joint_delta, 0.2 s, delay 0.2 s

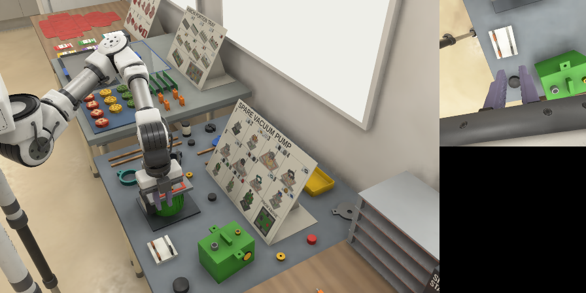R joints -32 109 91 134 77 77 -10, 516 -200 201, 0 1 -100, 100 -1 0, 20. Torso joints 684. Base. Camera 314 -945 953, 36 71 -60, 88 -48 -3

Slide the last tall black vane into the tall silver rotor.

R562445634492631439446500 B500500500
